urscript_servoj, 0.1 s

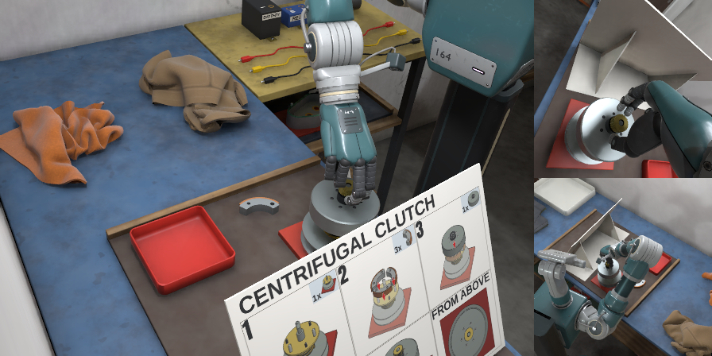R joints 138 14 -146 118 130 -6 -2, 455 52 163, 0 0 -100, 46 89 0, 39, tips 15 20 124, 23 74 125, 6 73 125, -10 40 66, -22 39 59. Torso joints 630. Base. Camera 1025 413 743, -54 -52 -66, -73 68 6
servoj([2.4025, 0.2524, -2.5396, 2.0533, 2.2736, -0.1054, -0.0383])
rq_move(152)
set_thumb([0.015, 0.020, 0.124])
set_index([0.023, 0.074, 0.125])
set_middle([0.006, 0.073, 0.125])
set_ring([-0.010, 0.040, 0.066])
set_little([-0.022, 0.039, 0.059])
set_torso([0.630])
set_base([0.000, 0.000, 0.0000])

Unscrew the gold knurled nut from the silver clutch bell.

servoj([2.4376, 0.2095, -2.5756, 2.0752, 1.9606, -0.0587, 0.3642])
set_index([0.023, 0.073, 0.125])
set_ring([-0.010, 0.040, 0.065])
set_little([-0.021, 0.039, 0.059])
